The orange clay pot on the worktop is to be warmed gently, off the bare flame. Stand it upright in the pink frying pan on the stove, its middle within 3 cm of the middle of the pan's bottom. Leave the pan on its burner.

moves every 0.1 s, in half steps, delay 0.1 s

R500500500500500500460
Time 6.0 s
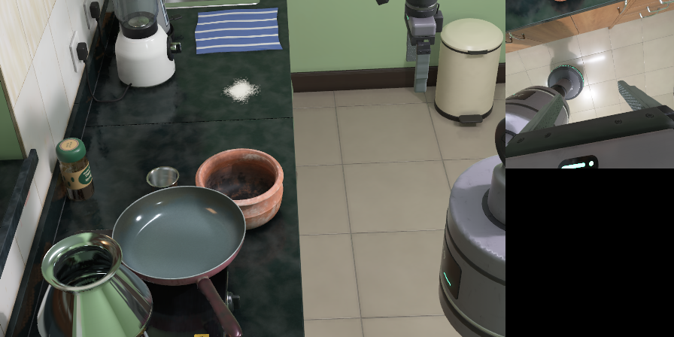C540 R577754633500600500500500600110e608651568

R490502496500498500460
R474506492500494500460
R449512485501486501500
R423520477501480501500
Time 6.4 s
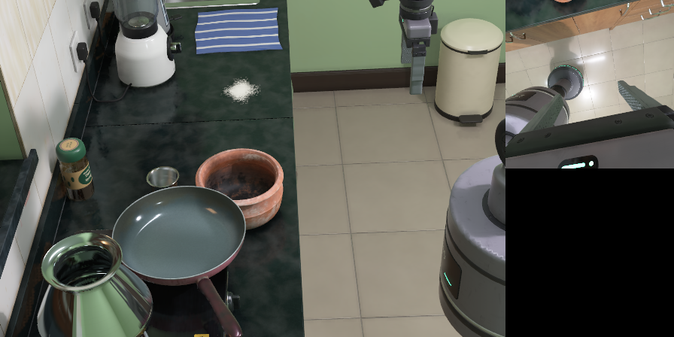C540 R573755632500600500496500600101e607651568

R407524471501478501469
R401526468503478503500
R401528468502476504500
R401530468502476504500
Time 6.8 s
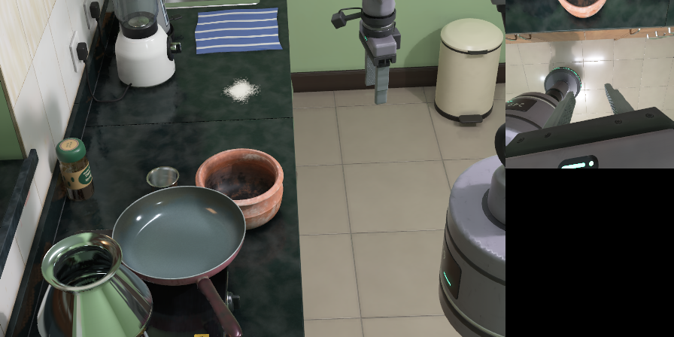C540 R553761625501600502479498598060e598653571

R401534468502478504500
R400536470502476504500
R403538470502476504500
R404542471502476504500
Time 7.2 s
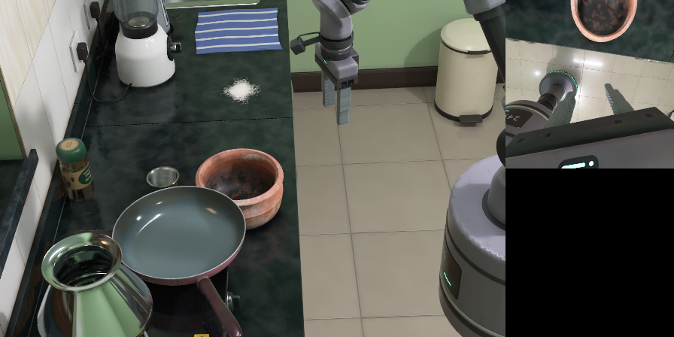C540 R531769619500600503462497592060e586659574

R406546469500476506500
R407550471500478506500
R413558473503476506500
R418566476503476506500
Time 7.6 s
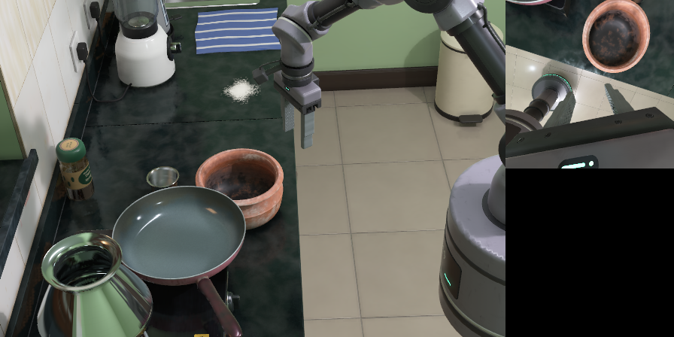C540 R508781612498600504444495583060e567670575

R433574478502476504500
R449580485502476504500
R467570491502480504500
R484550496502486504500
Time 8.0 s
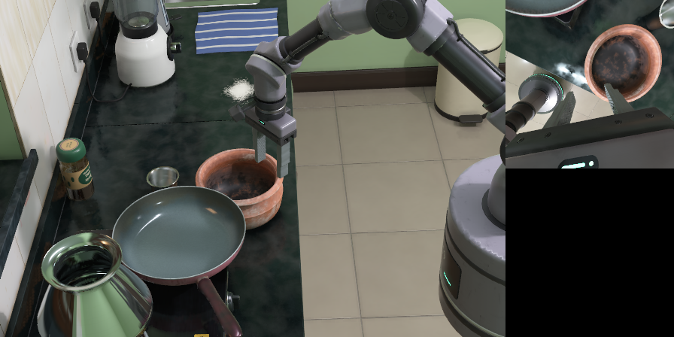C540 R497796608497600505432494573060e558680577

R496528499
hold
hold
R499502501
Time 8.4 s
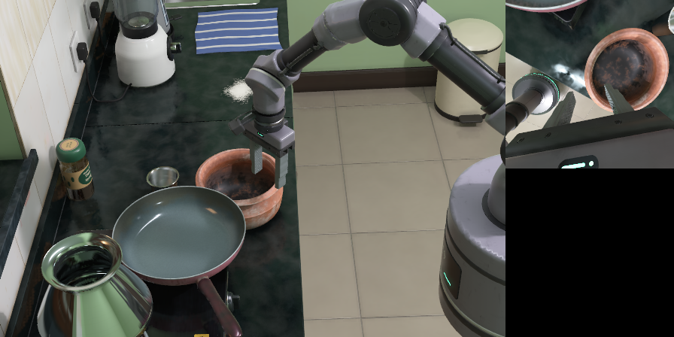C540 R495801608495600505429493570060e555683577

R499512501
R497526503500498500500
R496548504
R496570504
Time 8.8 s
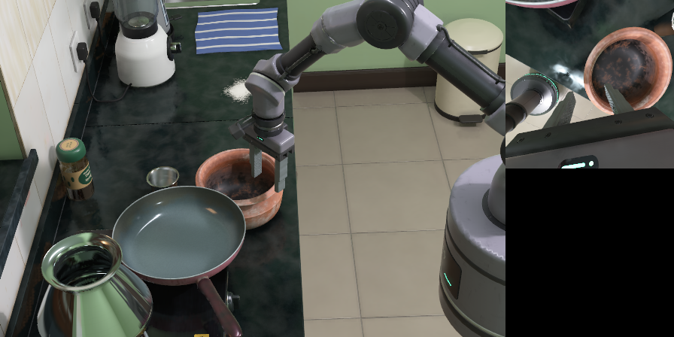C540 R495806608495600505428493569060e554685578

R495578506
R495578506
R499568504
R497554503501502501460
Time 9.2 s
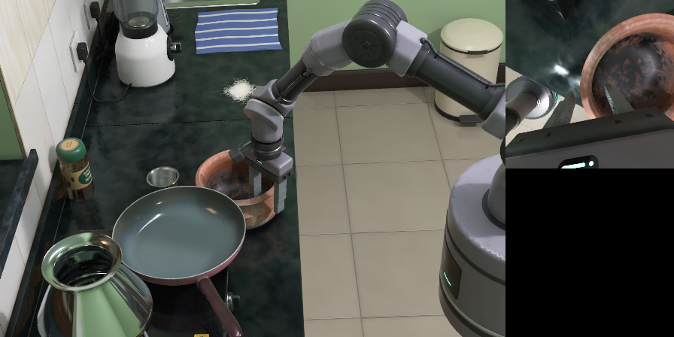C540 R494824610495600505428493569060e547699582

R497538503501500501460
R499524501500500503460
R500512500500500503460
R500502500500500500466
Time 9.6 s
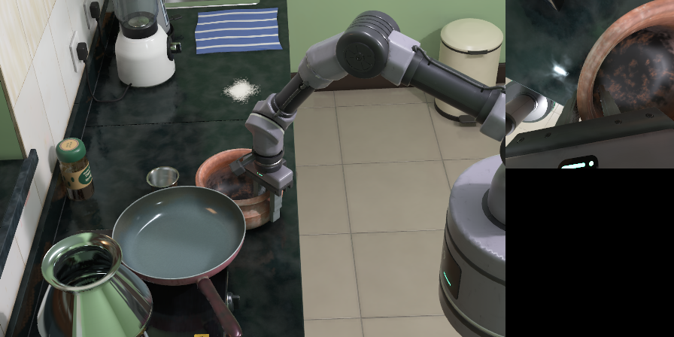C540 R494830610495600505428493570023e545703583

hold
hold
hold
hold
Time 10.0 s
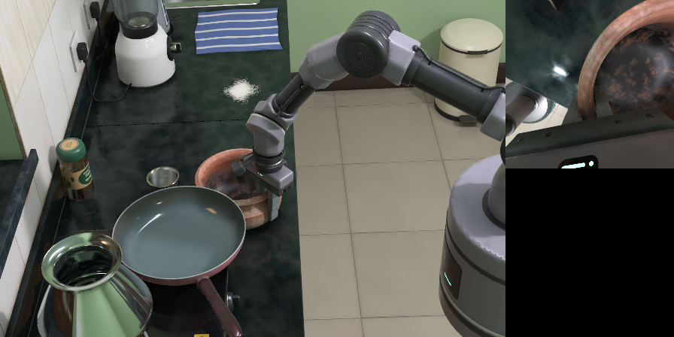C540 R494830610494600505429493570020e545703583

R500492500
R500484500
R499470501
R497456503
R497444503
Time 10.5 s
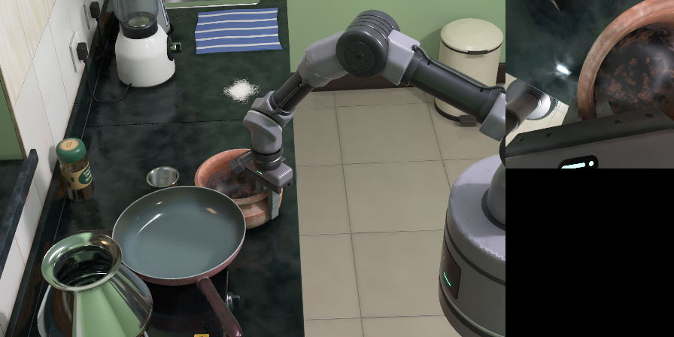C540 R494828610497600503428496570020e546702583

R497434503
R496446502
R496466502
R499482501
